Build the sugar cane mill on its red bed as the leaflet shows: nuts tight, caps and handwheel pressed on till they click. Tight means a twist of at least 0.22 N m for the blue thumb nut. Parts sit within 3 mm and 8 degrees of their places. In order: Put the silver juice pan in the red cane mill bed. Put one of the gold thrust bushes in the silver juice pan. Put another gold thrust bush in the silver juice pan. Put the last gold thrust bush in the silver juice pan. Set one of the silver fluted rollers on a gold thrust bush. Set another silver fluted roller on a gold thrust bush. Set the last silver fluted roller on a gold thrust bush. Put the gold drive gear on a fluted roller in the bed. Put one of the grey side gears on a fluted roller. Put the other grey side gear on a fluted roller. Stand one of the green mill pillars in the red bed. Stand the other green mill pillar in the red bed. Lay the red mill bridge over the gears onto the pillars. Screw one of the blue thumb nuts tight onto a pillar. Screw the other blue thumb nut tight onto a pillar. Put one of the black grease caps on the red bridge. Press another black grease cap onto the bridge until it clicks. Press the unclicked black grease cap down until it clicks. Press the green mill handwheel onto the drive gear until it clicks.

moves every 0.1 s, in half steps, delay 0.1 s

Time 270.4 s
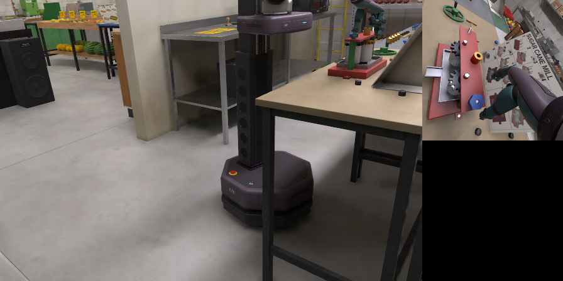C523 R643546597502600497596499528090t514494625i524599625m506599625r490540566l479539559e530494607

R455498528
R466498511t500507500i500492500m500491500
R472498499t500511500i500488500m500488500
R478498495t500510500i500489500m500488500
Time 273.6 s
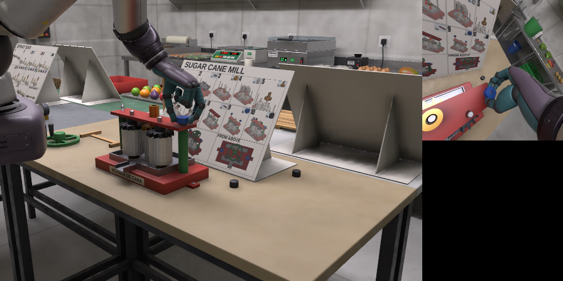C517 R486559490499600497598500478025t513525624i524565626m507566625r490543556l478541551e472469416

R496498496498590500500e522516580
R496498496498590500500
R496498496498590500500t507527491i497484495e500492572
R496500496498590500500e478464578
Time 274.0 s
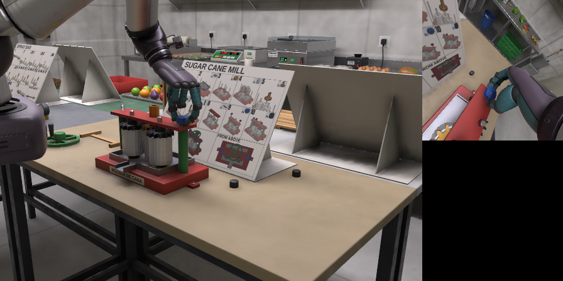C517 R486559490498600497574500433025t510525624i524564625m507566625r490543556l478541551e475470428

R494498496500574500500e472458566
R494498496500546500500t511527491i497487496
hold
hold
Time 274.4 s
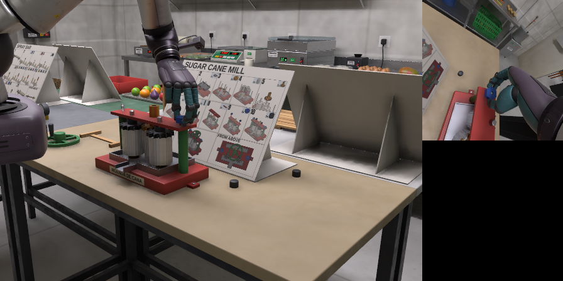C517 R486559490498600498549499413025t509525624i525563625m507566626r490543556l478541551e471465436

Rt513526492
Rt514525492
Rt510518495i498491497m498489496
Rt503505499i499497499m499497499
R496496498t499499500i500501500m500502500
Rt499497500i499503500m501504500
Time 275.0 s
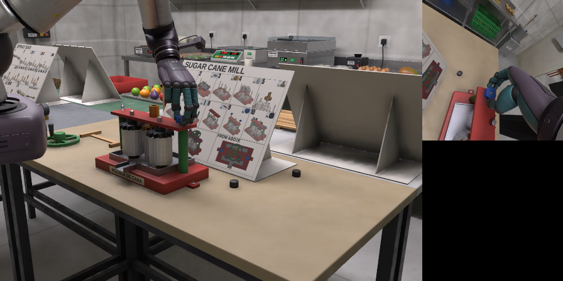C517 R486559489498600497549499413027t509524624i526565626m507567626r490543556l478541551e471465437

Rt500495500i499506500m501506500
R498498498t503489500i500513499m500510500r500499502l500499504
Rt505493500i499514499r500498506l500499503
Rt505497501i499507500r500498504l500498506
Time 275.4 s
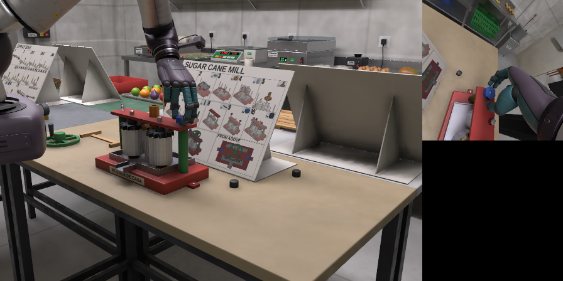C517 R486558489497600498548499413047t512515624i525577625m507576626r490542558l478540554e471465436

Ri499500500r500499506
Rr500499505l501499504
Rt501501500m499500500
Rr500500502l501500502
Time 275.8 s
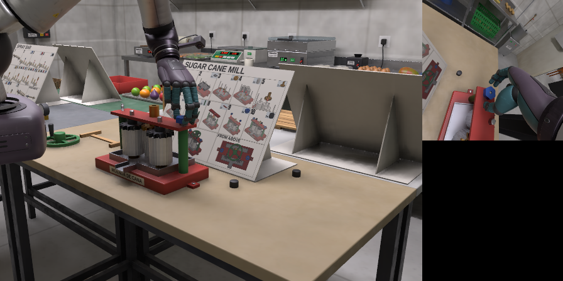C517 R486558489497600498548499413046t515516625i524578625m506578626r490540565l479539559e471465436

R500498498r500500501
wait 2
R498482500e482478504
R496462504e466460508
R486440520500494500500
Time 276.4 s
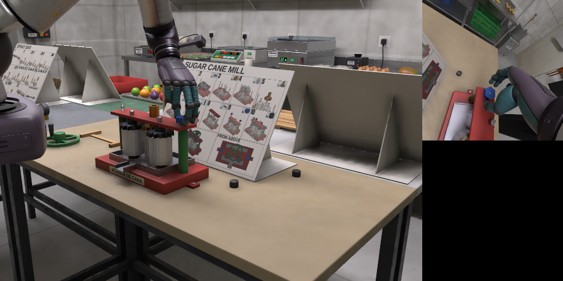C517 R486556490497600498548499413046t515516625i524578625m506578626r490540566l479539560e469462437

R472432538500484500500t500499500i500501500
R456444566500466500500
R442466590500450500500e486492548
R432494606502440500500e498510566
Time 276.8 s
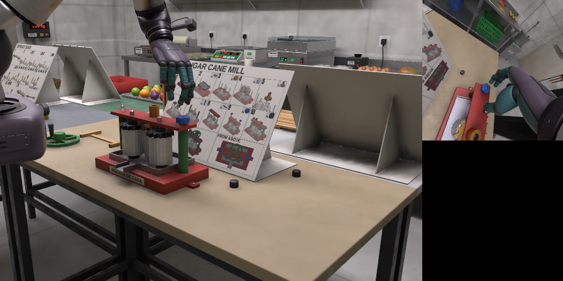C517 R480547499498600497562499421047t515516625i524578625m506578626r490540566l479539560e463456442

R428512612502440500500e504522576
R426524614502440500500e502528584
R426528614502440500500e498532588
R426528614502440498500e494534586
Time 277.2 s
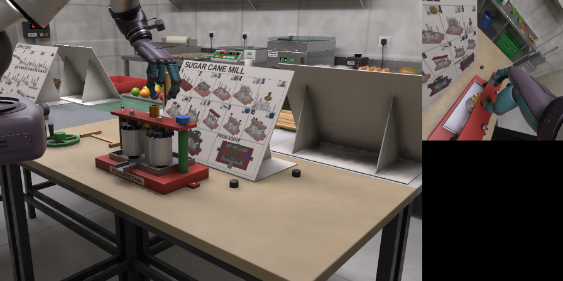C517 R468550519499600497585500448047t515516625i524578625m506578626r490540566l479539560e464461455

R428528612502442498500e490534584
R428528612502442500500e488536582
R428528612502442500500e484538580
R428528614502440500500e482538576
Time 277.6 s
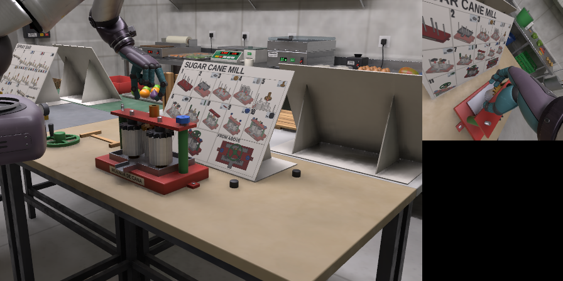C517 R456555539500600497598500480047t515516625i524578625m506578626r490540566l479539560e462467470

R432528614502440500500e480540574
R440528618504438500500e480542568
R450530622504438500500e482544562
R464530626504438502500e484548556
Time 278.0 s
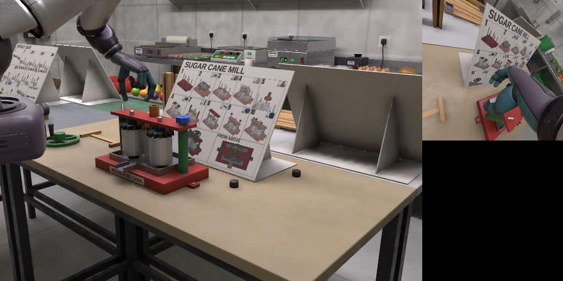C517 R446560559501600498599500515047t515516625i524578625m506578626r490540566l479539560e458474482

R478528630502436502500e488554552
R494528630502436500500e492558546
R508526632504436500500e494560542
R522526630504438500500e496564538
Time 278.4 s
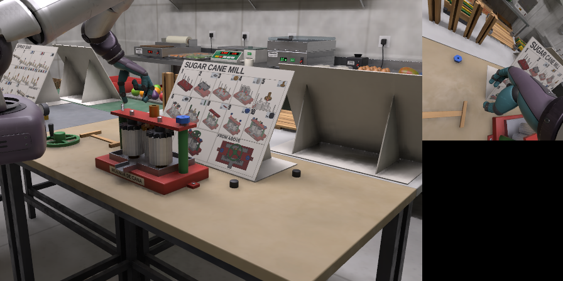C517 R443565581501600498586501550047t515516625i524578625m506578626r490540566l479539560e456483491

R532526630504440502500e496572538
R538530628504442502500e492584542
R540534624504444502500e484594546
R538548614504444500500
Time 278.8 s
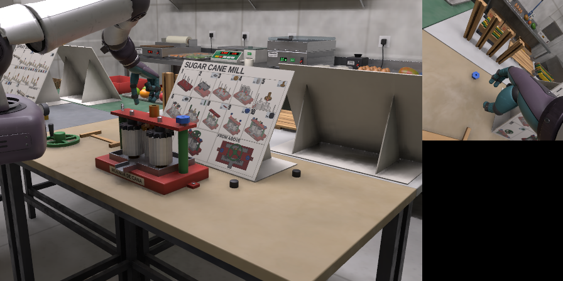C517 R448570604500600498564501577047t515516625i524578625m506578626r490540566l479539560e454496498

R534560600504446500500
R528570574504460500500
R520572548
R512562524
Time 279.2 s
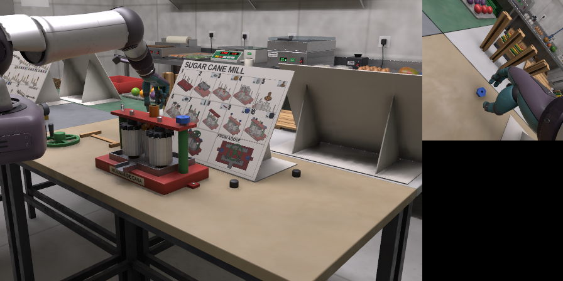C517 R452582618500600499543501590047t515516625i524578625m506578626r490540566l479539560e448512505

R508546510
R504526502
hold
hold
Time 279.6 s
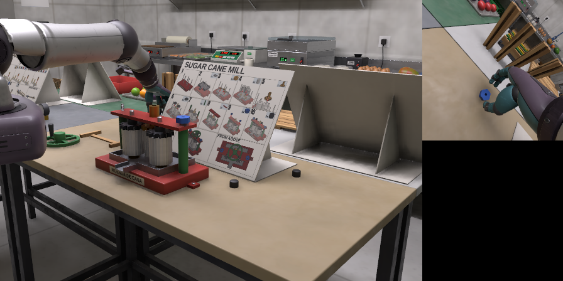C517 R453588620500600500542500591047t515516625i524578625m506578626r490540566l479539560e446517507

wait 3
R500496496
R500494496
hold
hold
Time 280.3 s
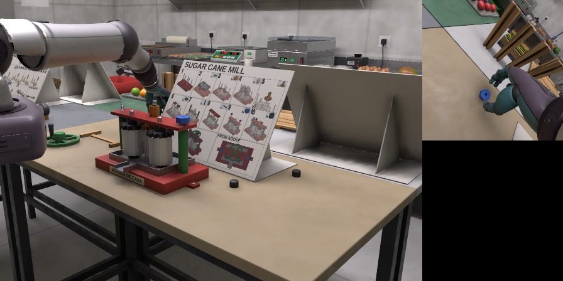C517 R453588620500600500543500590047t515516625i524578625m506578626r490540566l479539560e446516507

hold
R500516496
R500532494
R500542494
R500538496t500506500i500494500m500493500
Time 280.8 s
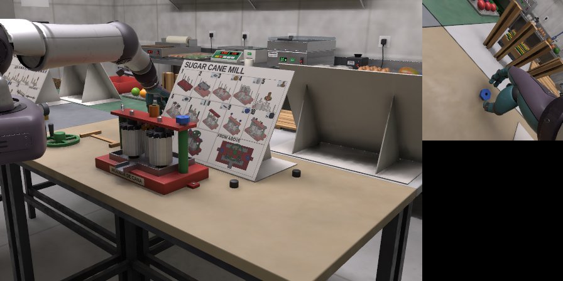C517 R454591620500600500543500591047t515516625i524578625m506578626r490540566l479539560e446518507

R500524496t500512500i500488500m500487500e494526502
R500512498t500512500i500488500m500487500
Rt500511499i500489500m500494499
Rt500500499i499500500
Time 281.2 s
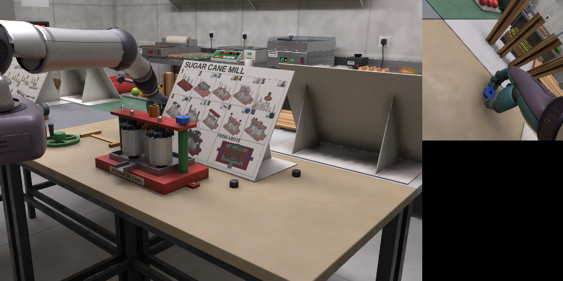C517 R454595620500600500543500590028t515524625i524568625m506567626r490540566l479539560e445521507

R498500496t501507498i499499499m500496498l500500499
Rt501514496i499496498m500492497r500500497l500500497
Rt502519495i499492498m500491497l501500497
Rr500500497
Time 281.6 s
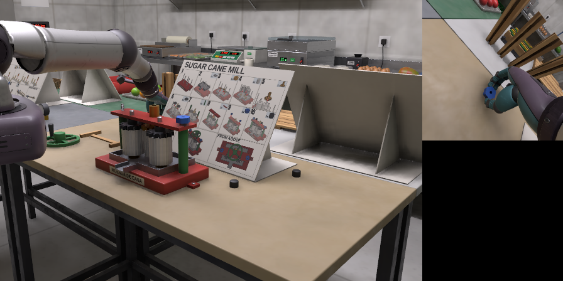C517 R454596620500600500543500590027t515525624i524567625m506567625r490540564l479539558e445522507

R500492496t501517496m500491497r500500497l501501497
R500482496
R500462492r500500497
R498440486r500500497l500500498
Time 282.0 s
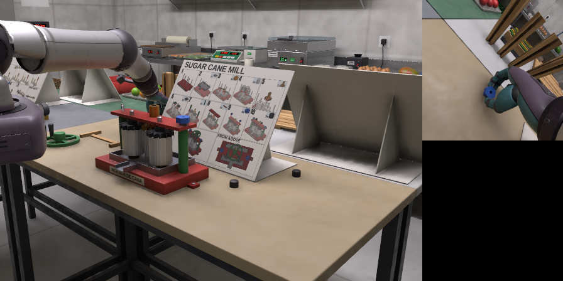C517 R454594620500600500543500590026t515526624i524567625m506567625r490540561l479540555e446520507

R496426466500494500500
R492424436500484500500r500501497l500500498
R488430406500474500500e596426416
R486440384500468500500e600432402
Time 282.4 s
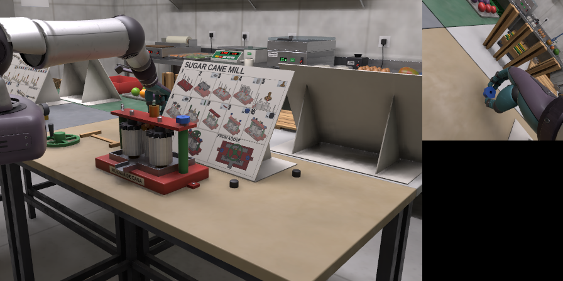C517 R453583614500600500538500592026t515526624i524567625m506567625r490541558l479540553e457508499

R484446376500466500500r499501499l500501499e592440394
R484448374500466500500e580446392
R484450374500466502500
R484450372498466502500t502516496r500502499l500501499
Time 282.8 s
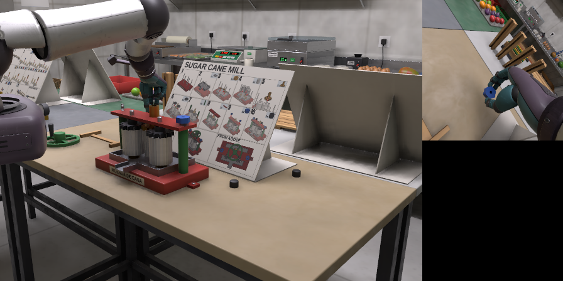C517 R451574594501600501520499598026t515526624i524567625m506567625r490542556l478541551e471498480

R484450372498466502500
R484448374498466502500e546468386
R484450374498466502500e540476386
R484450374498466502500e536484382
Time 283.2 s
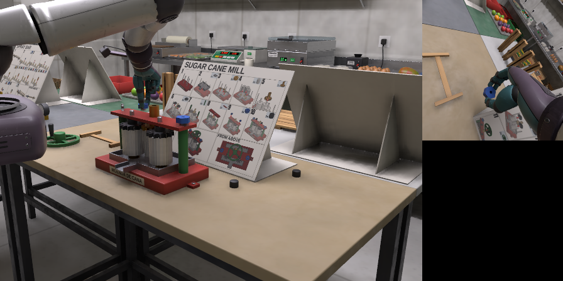C517 R448566573501600501501499600026t515526624i524567625m506567625r490543556l478542551e479491461

R484450374500466500500e528488382
R484450374500468500500e524494378
R484450376500468500500e518502382
R484450380498468502500e514510384
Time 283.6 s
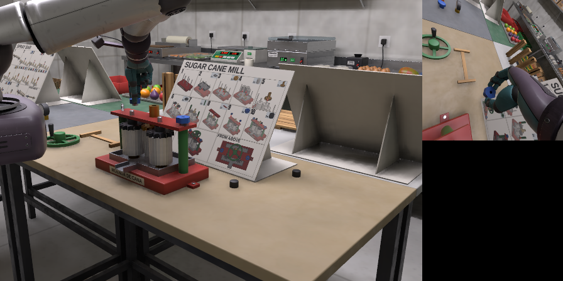C517 R445558552501600501482500598026t515526624i524567625m506567625r490543556l478542551e483489441

R486456390498470502500e508514394
R488464404498474502500e504518410
R490480424500478500500e502520430
R492498448500484500500e502520454
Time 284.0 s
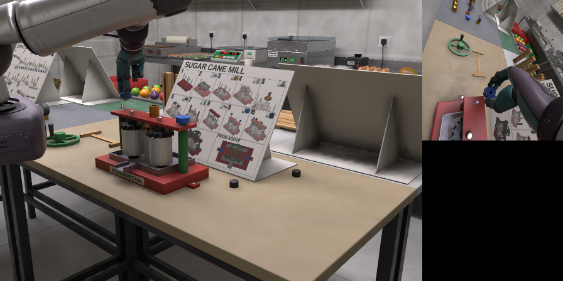C517 R443551534500600500466500594026t515526624i524567625m506567625r490543556l478542551e484491424

R494508470e502516476
R496508486
hold
hold
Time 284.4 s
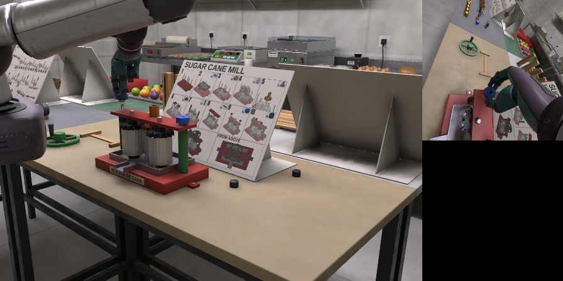C517 R442552529500600500461500592026t515526624i524567625m506567625r490543556l478542551e484493421

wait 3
R500500500
hold
hold
R498500498
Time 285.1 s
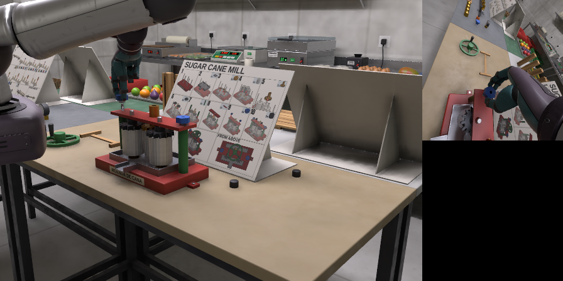C517 R442552529500600500461500592026t515526624i524567625m506567625r490543556l478542551e484493421

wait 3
R498500500
R498504500502500502500
R500510500
R500516498
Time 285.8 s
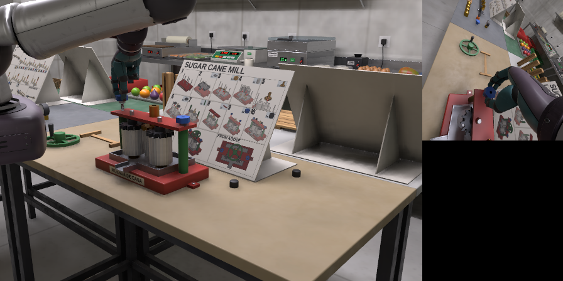C517 R442553529500600501461499592026t515526624i524567625m506567625r490543556l478542551e484493421

R500518498500500500500
R498518498t500516496
R498514498
R498510498
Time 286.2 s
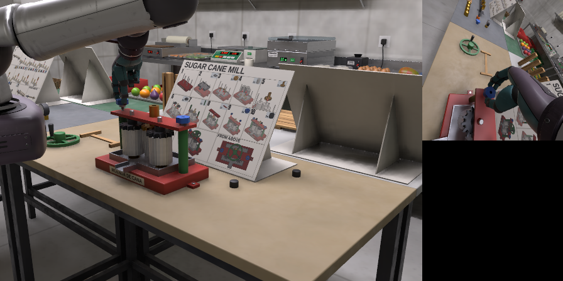C517 R442556529499600501461499592026t515526624i524567625m506567625r490543556l478542551e485494422

hold
hold
hold
R496502506t501508498i499496499m500496499
R492502514t501500500i500499500m500499500
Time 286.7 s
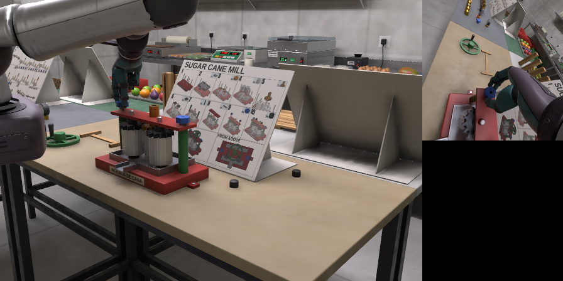C517 R442557529499600501461499592027t514525624i524567625m506567625r490543556l478542551e485494422

R488502524t500498500i500502500m500502500e504502528
R484504530t500498500i500506500m500506500e502502540
R482504534t500495499i500512500m500512500r500499502l500499501e502502542
R478506534t500486499i500522500m500522500r500496504l501498505e502500540
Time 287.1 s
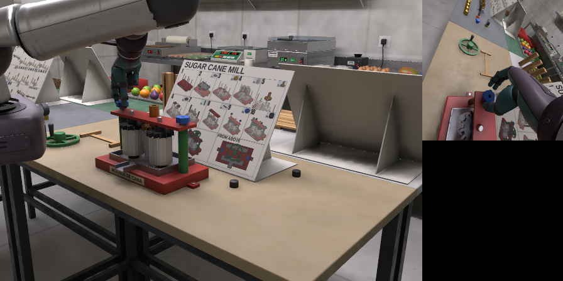C517 R441557533500600500461500592048t514509624i524572625m506572625r490543556l478542551e485494427

R470506530t501480499i500524501m500527500r500499505l500499504
R460506524t501483499i500519500r500499503l501498504
R456504524t502490499i500511500r500501505l500499504
R462500526t503499500l501499504
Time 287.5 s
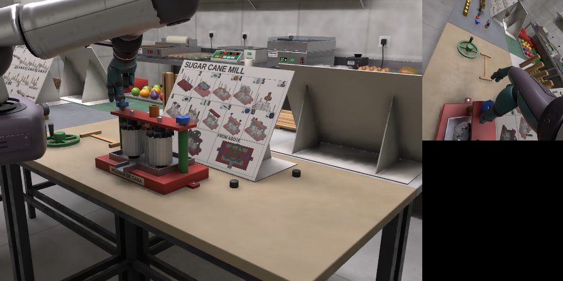C517 R436558538500600500461500592096t513483621i524598626m506598625r490541561l478539556e485492434

R476498534t503505502
R494498540t502510503r500500502
R514498538t499512504l500500501e502516528
R532498530t495514504r500499501e506524512
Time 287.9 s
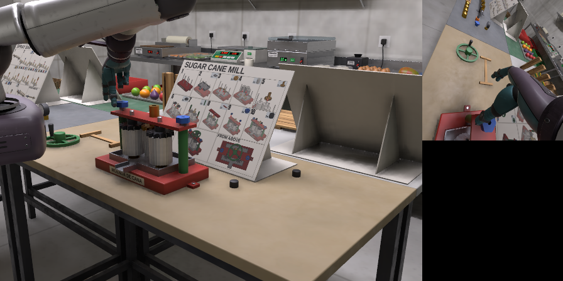C517 R433558544499600500462499592096t525487623i524600626m506599625r490541565l479539559e484492440

R542500512t490511503r500499501
R548500496t485509502
R542502476t486501500
R528500460t489495498
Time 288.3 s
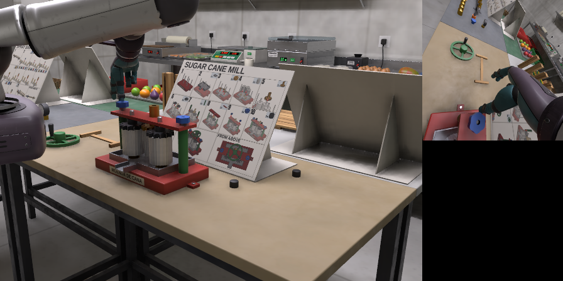C517 R439558545499600501462499592078t516506627i524600626m506599625r490540566l479539560e485495439

R508500452t492489497
R488500454t497486497e500498466
R470500464t502487497e498492482
R458498478t508489499e498488496
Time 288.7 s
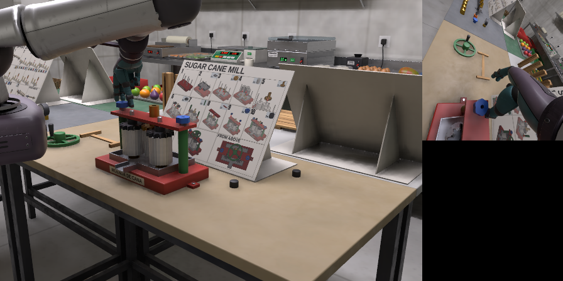C517 R440558539500600501461499592090t502494623i524600626m506599625r490540566l479539560e485495432

R454498498t512494500
R458498516t513500502
R470498532t512506503
R488498540t507510503
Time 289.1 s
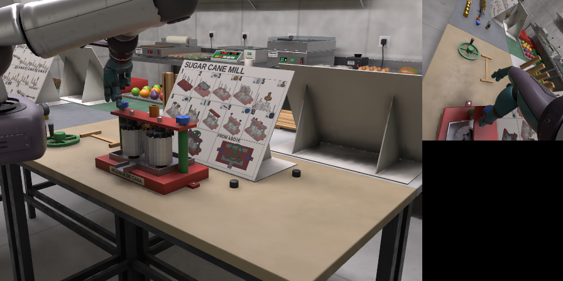C517 R433558539499600501461499592096t517483621i524600626m506599625r490540566l479539560e484492436

R508498540t503512504
R524500534t498512503
R538500518t494510502e506522502
R546500502t492508502e508526484
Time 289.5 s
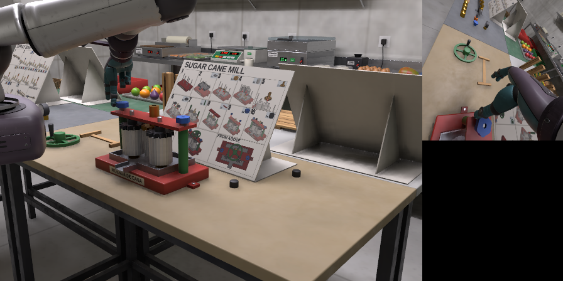C517 R435558546499600500462499592088t528496625i524600626m506599625r490540566l479539560e484493441

R544500482t490503501e508522468
R532500466t488497499e506516460
R514500456t488490498
R498502450t490483497
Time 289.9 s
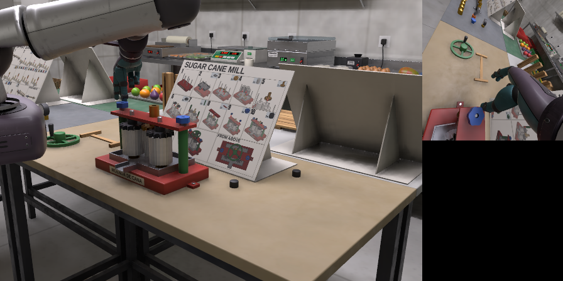C517 R441558543500600501461499592075t511510626i524600626m506599625r490540566l479539560e485495436

R478500458t499480497
R464500468t505482497
R454498488t511489498
R456500508t513496500e496488528
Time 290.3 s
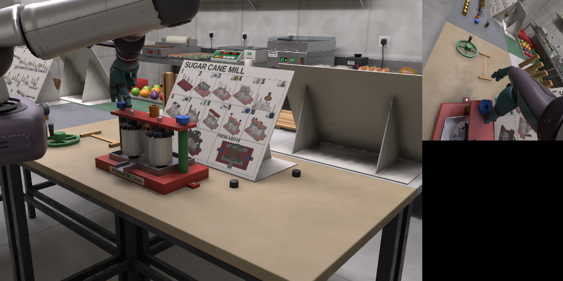C517 R437558537500600501461499592096t506486621i524600626m506599625r490540566l479539560e485493432

R466500526t512502502e496494542
R480498538t509506503e498502546
R500498542t505509503
R518498538t501512504
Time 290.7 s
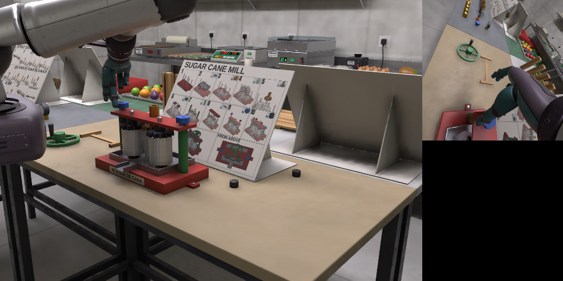C517 R432558542499600500461499592096t522484622i524600626m506599625r490540566l479539560e484492439

R534500524t496512503
R544500510t493510502
R544502490t486508502
R540502474t483501500
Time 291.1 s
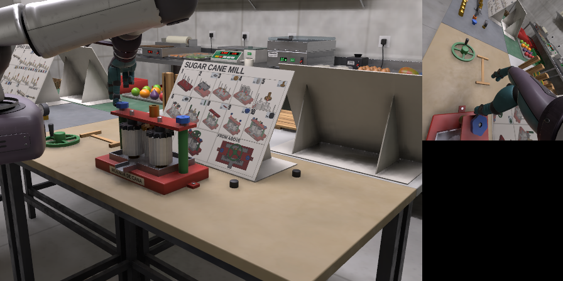C517 R438558546499600500462499592081t524504626i524600626m506599625r490540566l479539560e485494440

R522500458t486494499e506514454
R506500450t489487497
R486500454t496483497
R470500464t503483497
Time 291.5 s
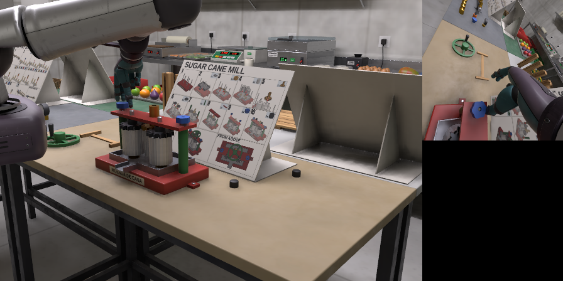C517 R441559540500600501461499592083t503501624i524600626m506599625r490540566l479539560e485495433

R458498482t509487498
R454498500t513493500
R460498520t513499501e496490538
R472498534t511504502e498498544
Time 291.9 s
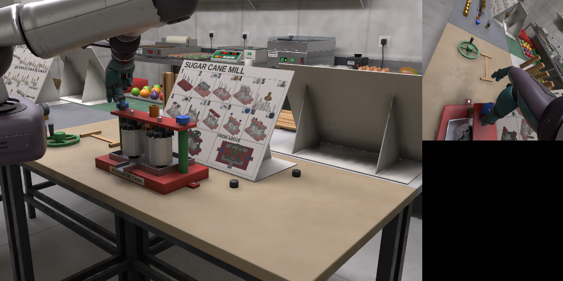C517 R434559538499600501461499592096t513483621i524600626m506599625r490540566l479539560e485492435

R492500542t506508503e498506546
R510500540t501509503e500510534
R528500530t497510503e504516514
R540500516t493509503e506520498
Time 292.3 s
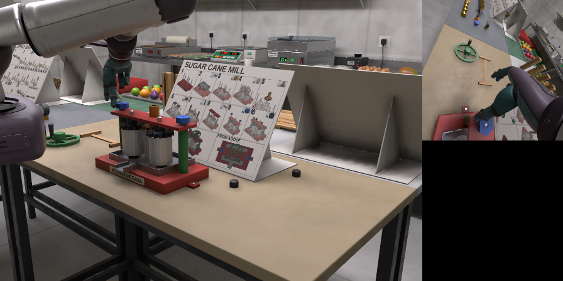C517 R433559545499600500461500592095t528489623i524600626m506599625r490540566l479539560e484493441

R546500498t492508502e508520478
R546502484t484503501e508518466
R532502478t486495499e506514470
Rt485489497e504510480
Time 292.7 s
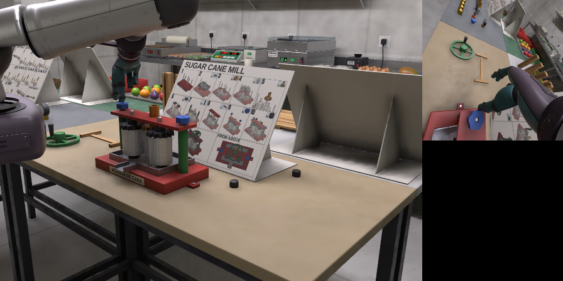C517 R440559545499600501462499592076t517509627i524600626m506599625r490540566l479539560e485495438

Rt490484496
Rt496486496
Rt500491497
Rt504496499
